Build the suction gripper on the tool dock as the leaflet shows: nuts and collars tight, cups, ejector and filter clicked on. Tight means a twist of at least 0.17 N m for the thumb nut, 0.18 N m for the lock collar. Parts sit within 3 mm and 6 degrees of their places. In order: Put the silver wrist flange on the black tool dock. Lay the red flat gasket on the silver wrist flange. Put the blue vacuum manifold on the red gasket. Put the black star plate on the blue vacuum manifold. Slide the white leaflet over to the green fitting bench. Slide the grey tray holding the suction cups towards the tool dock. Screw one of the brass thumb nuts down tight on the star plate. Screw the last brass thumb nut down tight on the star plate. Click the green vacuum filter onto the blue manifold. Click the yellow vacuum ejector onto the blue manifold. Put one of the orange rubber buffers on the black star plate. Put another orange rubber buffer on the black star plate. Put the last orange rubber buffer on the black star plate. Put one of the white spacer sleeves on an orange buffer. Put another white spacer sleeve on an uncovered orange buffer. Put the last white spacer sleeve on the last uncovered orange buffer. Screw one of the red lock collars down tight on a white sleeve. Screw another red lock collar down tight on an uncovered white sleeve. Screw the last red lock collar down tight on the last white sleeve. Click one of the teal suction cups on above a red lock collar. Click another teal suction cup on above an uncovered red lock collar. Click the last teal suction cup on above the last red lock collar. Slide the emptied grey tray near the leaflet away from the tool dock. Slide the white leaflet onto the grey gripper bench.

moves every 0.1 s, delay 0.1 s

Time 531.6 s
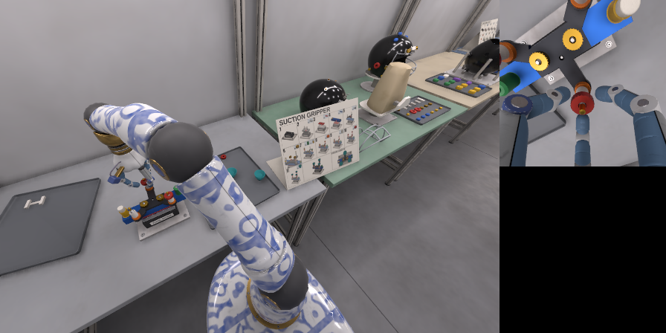C547 R408632354501600501405500531036t500474646i523513647m477513647e473555308 E470547

R500500500500447500500
R500500500500448500500
R500499500500447500500
R500500500500447500500
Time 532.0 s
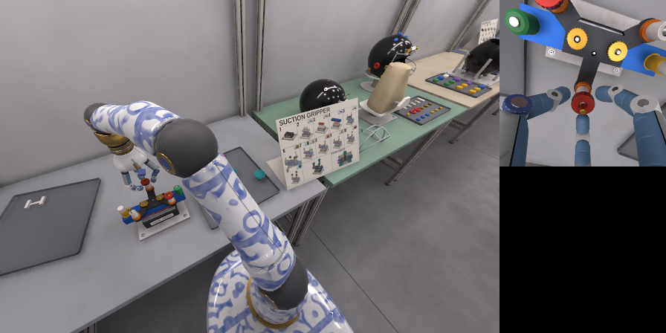C547 R408633355500600501412500453036t500474646i523513647m477513647e475555311 E470547

R500500500500447500500
R500500500500447500500
R500500500500447500500
R501499500500447500500
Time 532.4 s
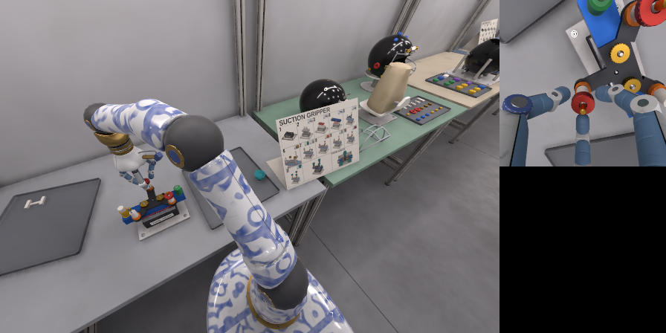C547 R407633355499600501474500404036t500474646i523513647m477513647e477556315 E470547

R501499500500447500500
R501500500500446500500
R500500500500451500500
R500500500500470500500
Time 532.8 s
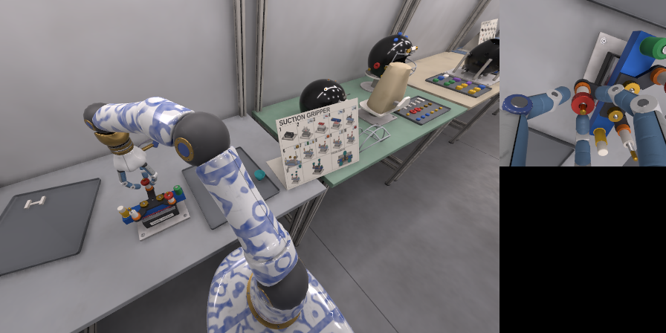C547 R407633355499600500543500410036t500474646i523513647m477513647e479557317 E470547

R500500500
hold
Rt500503500i497498500m503498500
Rt500505500i495497500m505497500
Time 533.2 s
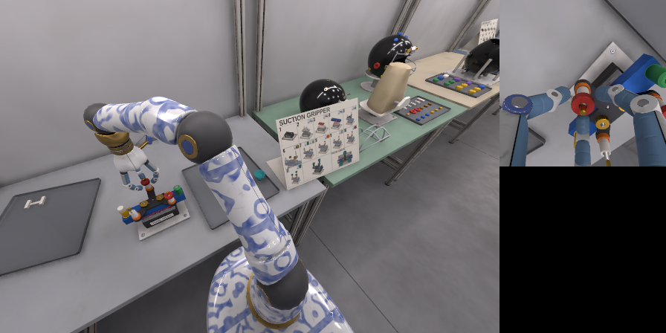C547 R406633355499600499565500424036t500474646i523513647m478513647e479557319 E470547

hold
Rt500501500i498499499m502499499
Rt500504498i494497497m506496497
Rt500507497i490495495m510494495
R500500500500503500500t500505499i494497498m507496498
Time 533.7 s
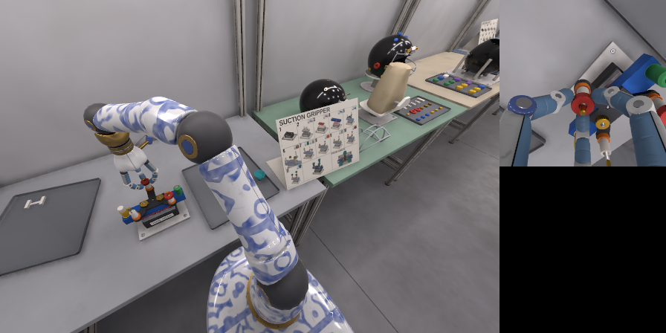C547 R407633355499600499565500424024t500480646i517510646m482510646e479557319 E470547

R500499500500523500500t500504499i494496498m507496498
R500499500500544500500t500505498i493496497m507496497
R500500500500553500500i492496497m508494496
R500500500500555500500t500506497i490496495m508493495
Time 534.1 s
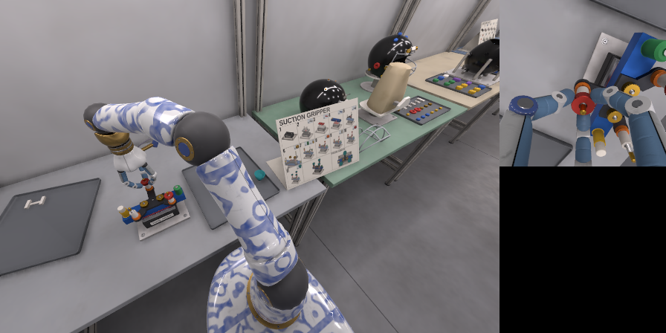C547 R407633355499600500526500403023t500480646i517509646m484511646e478557317 E470547

R500499500500554500500t500507497i489496495m509493495
R500499500500555500500
R500499500500555500500m509493495
R500499501500554500500
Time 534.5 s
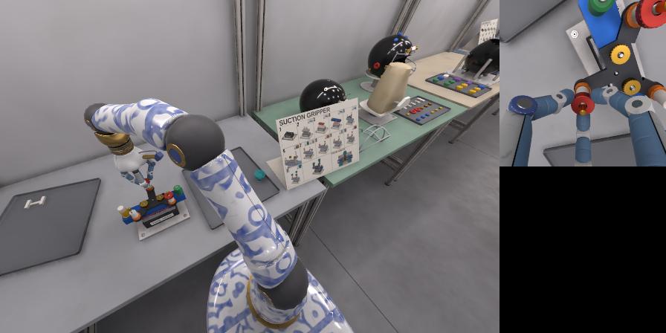C547 R407633355499600501446500416023t500480646i517509646m484510646e476556314 E470547

R500499501500554500500
R500499501500555500500
R500499501500555500500
R500499501500555500500
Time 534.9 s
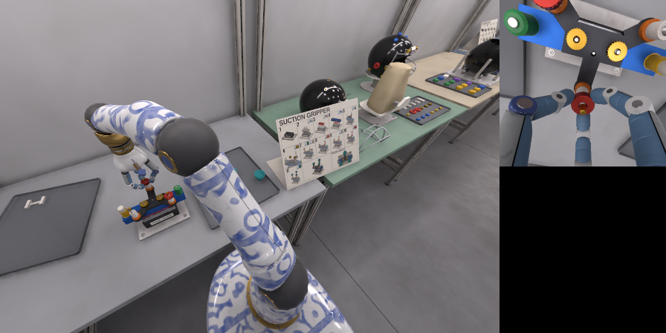C547 R408633355500600501402500482022t500480646i517509646m484510646e474555311 E470547

R500499501500555500500e492500489
R500499500500554500500i488497495m508492495
R500499500500554500500
R500499501500554500500
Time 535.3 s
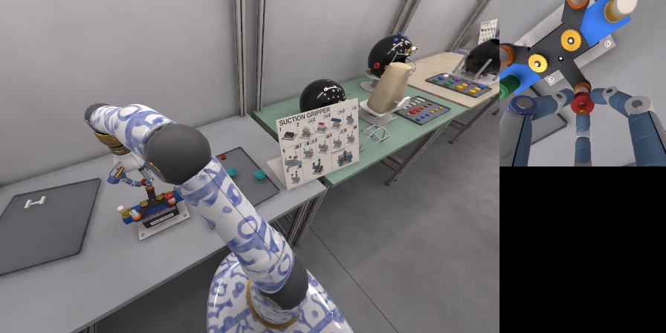C547 R408633354501600501420500560022t500480646i517509646m484509646e472555306 E470547

R500499501500555499500
R500499500500555500500
R500499500500554500500
R501499500500555500500t500508497i491496496
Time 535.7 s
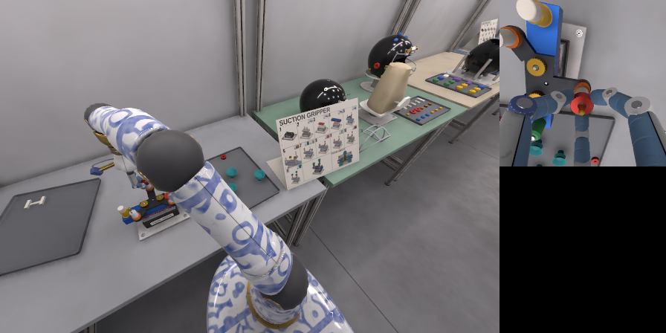C547 R407633353501600499491501600022t500480646i516509646m483509646e469556303 E470547

R500499500500555500500
R500498500500554500500
R500499500500555500500
R500499500501555499500
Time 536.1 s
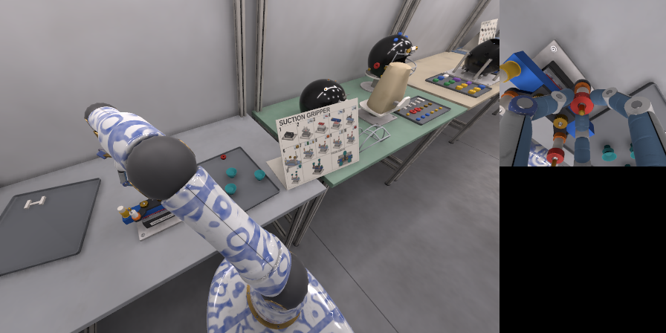C547 R407633354500600498567501574023t500480646i516509646m483509646e467557300 E470547

R501499500500555499500
R500499500500551500500
R500499500500532500500
R500499500500511500500
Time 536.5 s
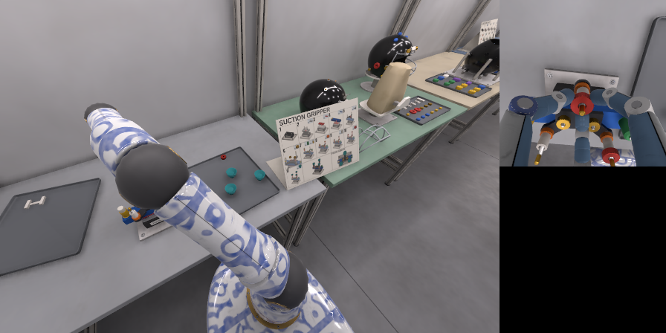C547 R406633354500600498600500505022t500480646i516509646m483509646e463558297 E470547

hold
Ri492495496
Rt500506497i494496497m508495496
Rt500502499i498499499m503498499
Rt500499500i500501500m499500500
Rt500499500i501501500m499500500
Rt500498500i501501500m498501500
Rt500497500i502501500
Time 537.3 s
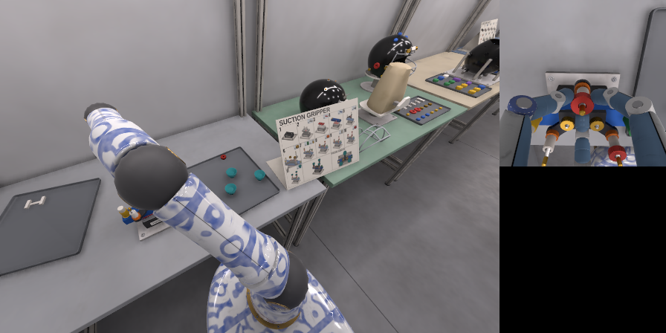C547 R406633354500600498600500503026t500478646i517511646m481510647e463558297 E470547

Rt500497500i503501500m497501500
Ri503502500m498501500
Rt500498500i503501500m498502500
Ri503501500
R501500500500496500500
R500500500500477500500
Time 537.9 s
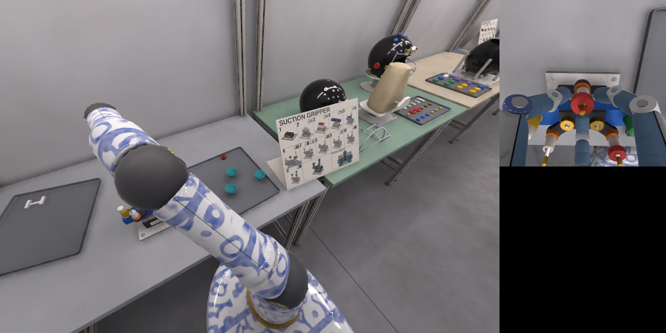C547 R406633354500600498600500503034t500475646i521512646m478512647e463558297 E470547

R500500500500457500500
R500499500500449500500
R500499499500446500500
R500499500500446501500
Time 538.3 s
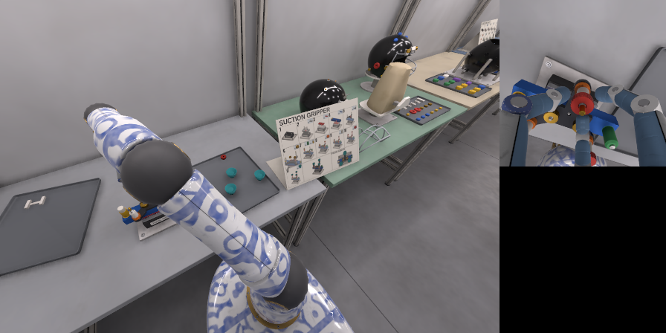C547 R407633354501600498579500562035t500474646i522513646m478513647e466557300 E470547

R500500500500446501500
R500500500500447500500e504499505
R500499500500447500500
R500499500500446500500
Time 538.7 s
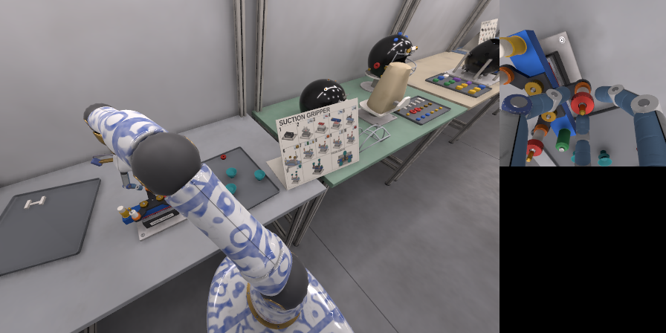C547 R407633353501600499519500598035t500474646i522513646m478513647e468556302 E470547

R501500501500446500500
R501500500500446500500
R500500500500446500500
R500500500500446500500
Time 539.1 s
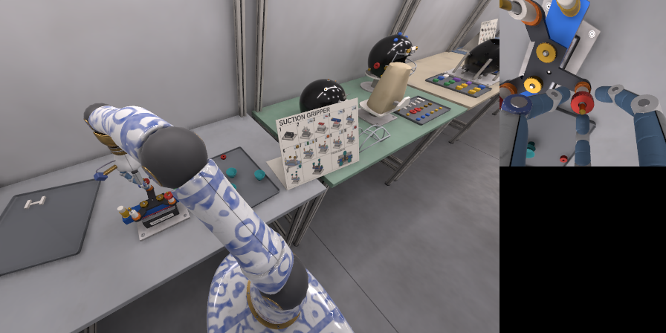C547 R408633354501600501441500581035t500474646i522513646m478513647e471555305 E470547

R500500500500447500500
R501499500500446500500
R501500500500446500500
R500500500500446500500
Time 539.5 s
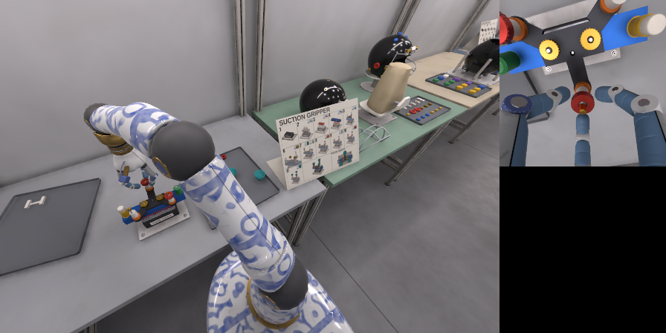C547 R408633354500600502401500512035t500474646i522513646m478513647e473555308 E470547

R500500500500446500500
R500499500500447500500
R501499500500450500500
R501500500500469500500
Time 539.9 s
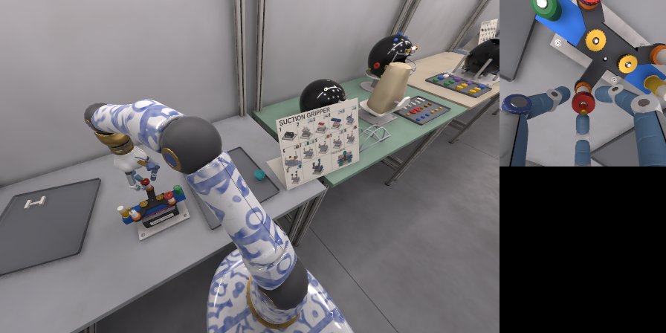C547 R407633355499600501424500436035t500474646i522513646m478513647e476555312 E470547

R500500500
hold
Rt500502500i498499500m502499500
Rt500504500i497498500m504497500
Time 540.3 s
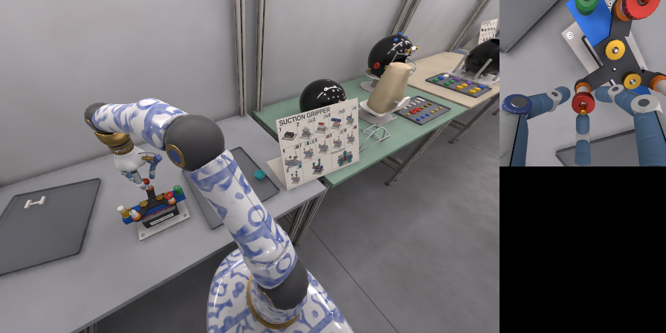C547 R407633355499600501444500417035t500474646i522513646m478513647e476556313 E470547

Rt500504500
Rt500504500i497498500m504498500
Rt500500501i500501500m501500500
Rt500503499i496498499m505497498
Rt500506497i492496496m509495495
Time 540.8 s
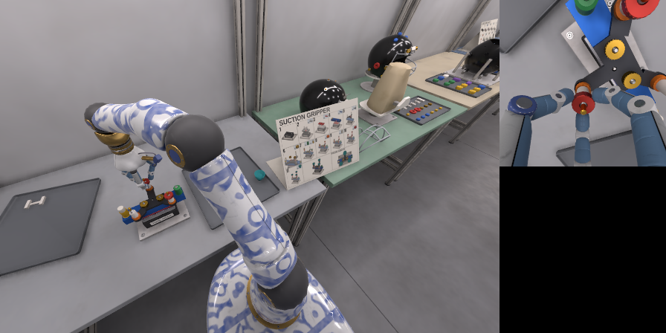C547 R407633355499600501444500417025t500480646i518511646m482510646e476556313 E470547

Rt500508496i490494495m511494494
Rt500505498i493496497m509495496
Rt500503499i495497498m507497497
R501499500500503500500
R501499500500521500500
R500499500500540500500
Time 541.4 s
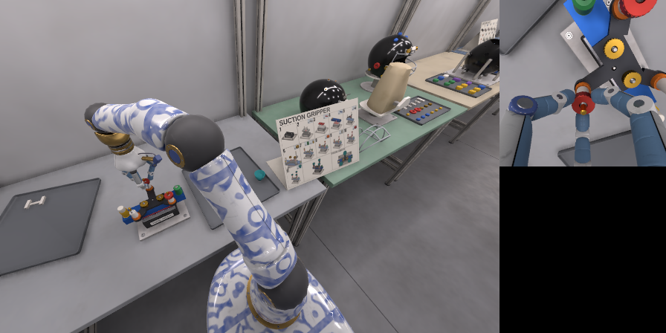C547 R407633355499600501438500421023t500481645i518510645m483510646e476556313 E470547

R500500500500548500500i492498497m507495496
R500500500500550500500t500505498i491498496m508494496
R500499500500550500500i489497496m509494496e493500490
R501499500500550500500
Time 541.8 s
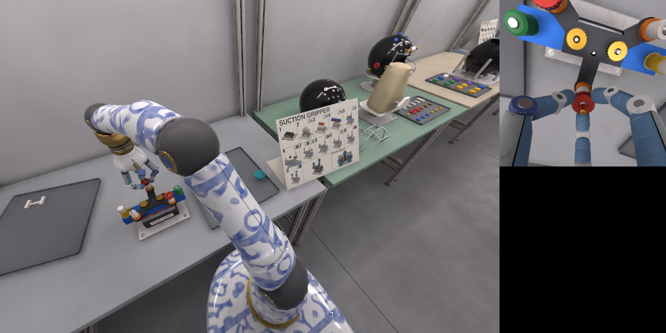C547 R408633355500600501402500481023t500481645i518509645m484509646e475555310 E470547

R500499500500551500500
R500499500500551500500
R500499500500550500500
R500499500500550500500
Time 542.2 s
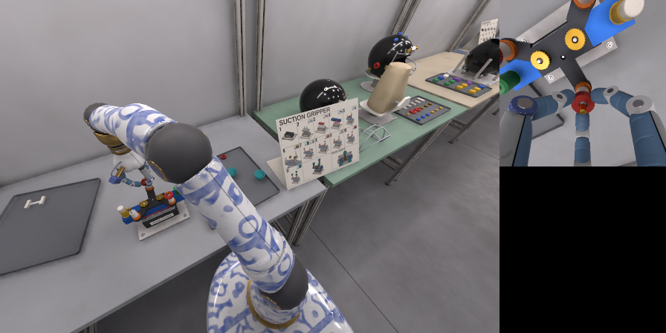C547 R408633354501600501422500563022t500481646i518509646m484509646e471555306 E470547

R500499500500550500500
R500499501500549500500
R500499501500550500500
R500499500500551500500
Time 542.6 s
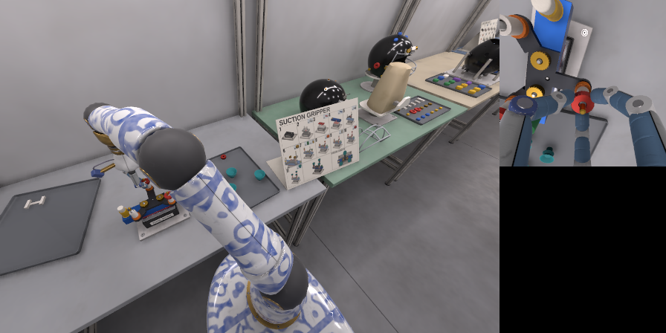C547 R408633354502600500477501597023t500480646i517509646m483509646e470556304 E470547

R500499500500550500500t500507497i490499496
R500500500500547500500
R500500500500529500500
hold
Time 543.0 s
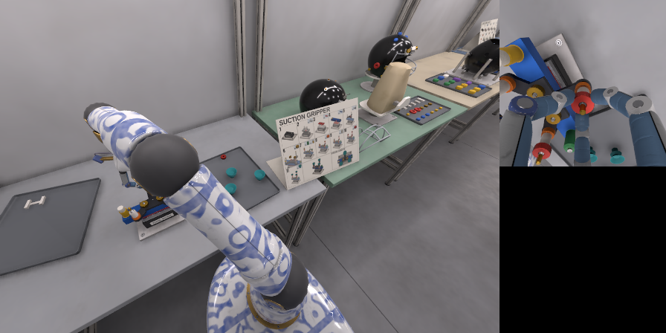C547 R407633353501600499546501589022t500481646i517510646m483509646e467556301 E470547

Rt500505498i492499497m508496496
Rt500504499i494499498m507497497
R500499500501502500500t500505498i492498497m508496496
R500499500500514500500t500506497i491498496m510495495
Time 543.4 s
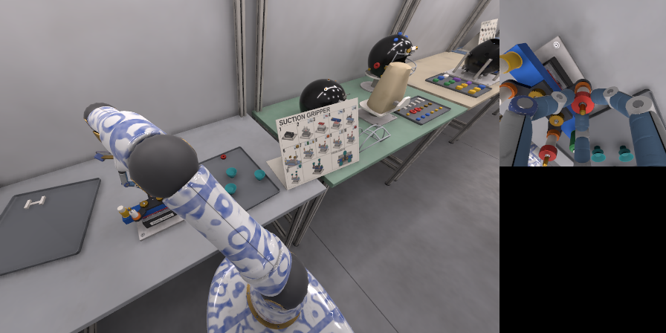C547 R407633353501600499549501587023t500481646i517510646m483509646e467556301 E470547

R500499500500523500500t500503498i494500497m506497497
R500499501500517500500m506496497
R501499501500507500500
Ri494499498
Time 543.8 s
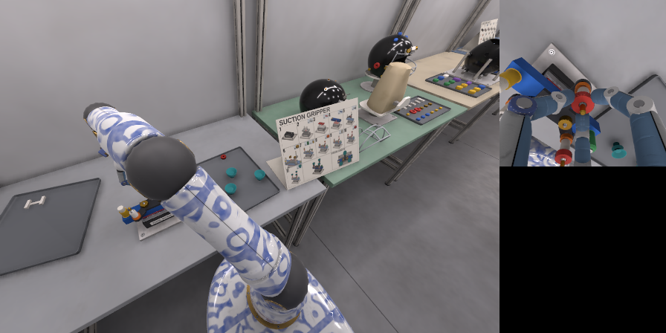C547 R407633353501600498568501573023t500480645i517510645m483509646e466557300 E470547

R500500500
R500500500500502500500
R500499500500513500500
R500499500500523500500t500505498i496496498
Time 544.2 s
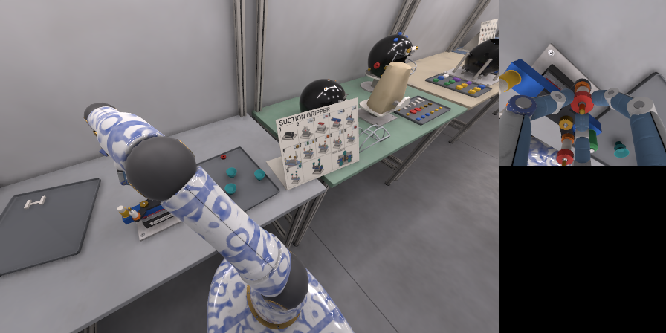C547 R407633353501600498572501570023t500480646i516511645m483509646e466557300 E470547

R500499500500517500500
Ri495496498m506495497
R500499500500501500500t500506498i494497498m506494497
Rt500507498i493496497m507493496
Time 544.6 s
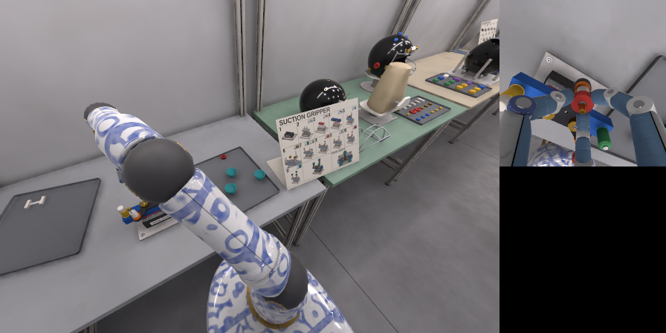C547 R407632353501600498584501554023t500480646i517510645m484510646e466557299 E470547

Rt500510496i489494495m510491494
Rt500517491i480489488m519486487
Rt500522488i474485483m525483482
hold
Ri476484483m525483482
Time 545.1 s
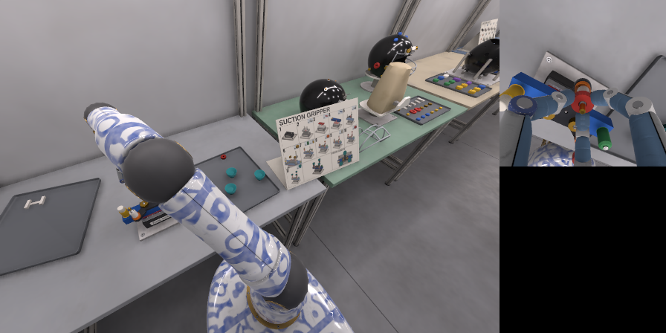C547 R407633353501600498584501554021t500481645i515510645m485509645e466557299 E470547

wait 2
R500499500500508500500
R499499500500515500500
R499499501500511500500
hold
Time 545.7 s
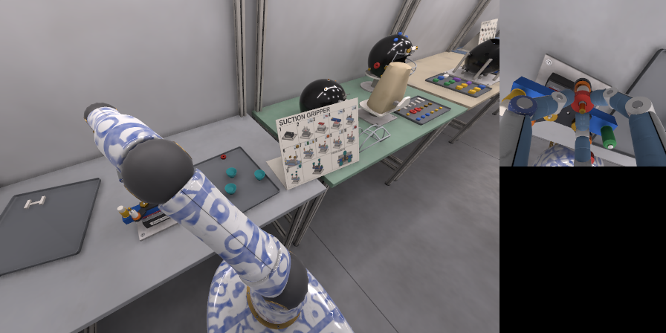C547 R407633353500600498589501545020t500481645i516510645m485508645e465557299 E470547

hold
R500499501501508500500
R500499501501515500500
R500499501500511500500t500522488i477483483m524483482
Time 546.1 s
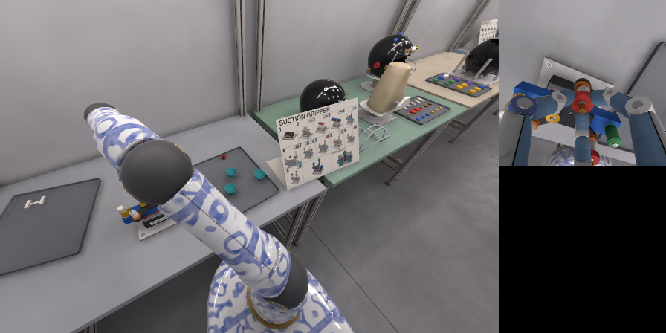C547 R407633354500600498593500538020t500481645i516510645m485508645e465557298 E470547

hold
hold
R500499501500508500500e496502496
R500499501500514500500
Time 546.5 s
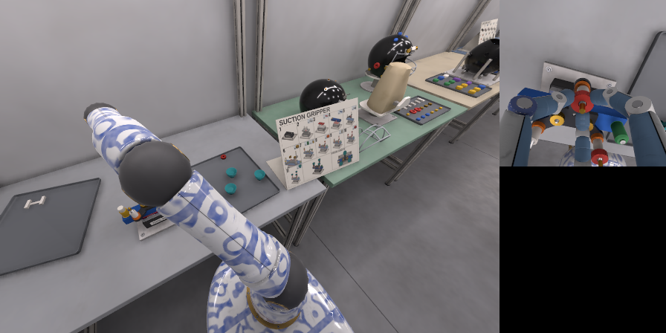C547 R407633354500600498596500529020t500481645i516509645m485508645e465557298 E470547

R500499501500511500500
hold
Ri476484483m522482483
hold
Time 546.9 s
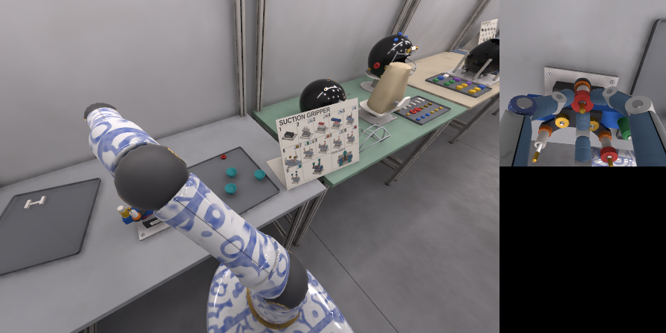C547 R407633354500600498599500516020t500481645i516509645m486509645e464558297 E470547

R500499502501502500500
R499499502501508500500
R499499501500514500500
R500500502500511500500
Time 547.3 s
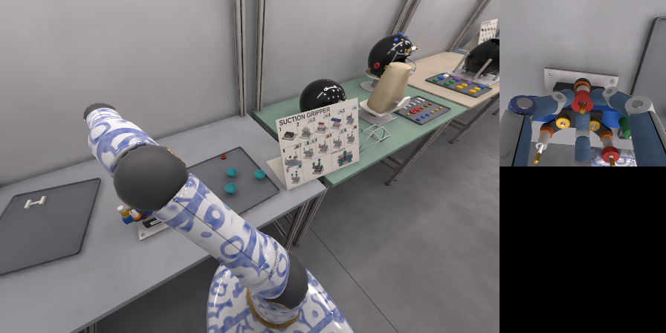C547 R406633354500600499599500511020t500481645i516509645m485508645e463558296 E470547

hold
R500499502
hold
R500499501500502500500
R500499501500509500500m521481483
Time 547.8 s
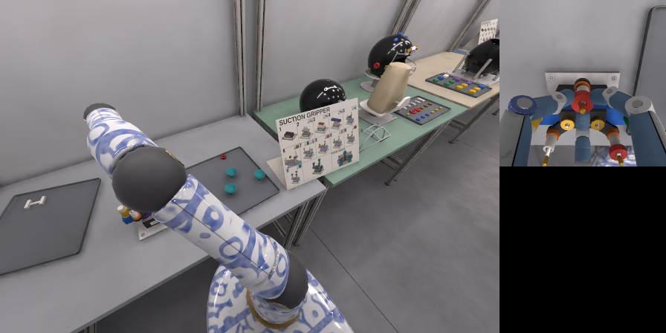C547 R406633354500600498600500501020t500481645i516509645m486508645e463558296 E470547

R499500502500515500500
R499500502500511500500
hold
R500499501
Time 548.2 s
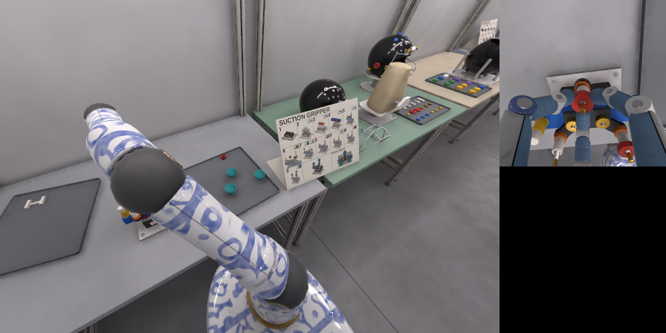C547 R406633354500600498599500488020t500481645i517508645m486508645e462559296 E470547

hold
R500499501500502500500
R500499501500509500500
R500499501501515500500
R500499501501512500500m520479483
